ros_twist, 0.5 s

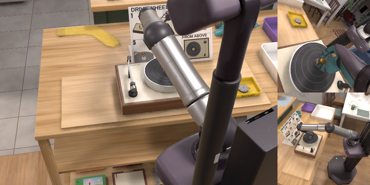R 566 -162 156, 0 0 -100, -97 -24 1, 21, tips 16 29 124, 24 64 125, 6 65 125, -10 43 56, -22 41 51. Base. Camera -392 533 1112, 63 -36 -69, -50 -87 0

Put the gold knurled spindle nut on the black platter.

twist: {linear: {x: 0.001, y: -0.001, z: 0.000}, angular: {x: 0.00, y: 0.00, z: 0.48}}
gripper: {position: 0.048}
thumb: {thumb_x: -0.002, thumb_y: -0.026, thumb_z: 0.000}
index: {index_x: 0.000, index_y: 0.030, index_z: 0.002}
middle: {middle_x: 0.000, middle_y: 0.026, middle_z: -0.002}
ring: {ring_x: 0.000, ring_y: -0.005, ring_z: 0.014}
little: {little_x: -0.001, little_y: -0.003, little_z: 0.010}
cmd_vel: {linear: {x: 0.000, y: 0.000}, angular: {z: 0.000}}
